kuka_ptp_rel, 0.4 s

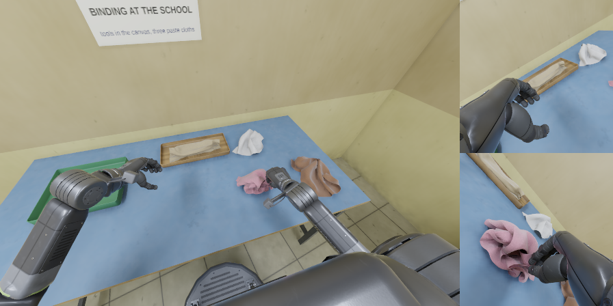R joints -17 31 -3 123 4 -50 19, 396 -306 61, 32 -14 -94, 95 9 31, 0, tips 15 37 125, 22 51 126, 4 51 126, -13 47 121, -27 49 110. L joints 23 37 -23 124 40 -73 35, 445 141 202, 10 -33 -94, -96 21 -17, 50, tips 15 -14 125, 21 -79 125, 4 -79 125, -12 -80 122, -28 -82 109. Torso joints 371. Base. Camera 68 -22 664, 66 -19 -72, -27 -96 0

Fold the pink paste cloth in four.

R: PTP_REL {A1 2.35, A2 5.28, A3 3.54, A4 6.99, A5 9.25, A6 -7.73, A7 0.69}
L: GRIP(50.7)
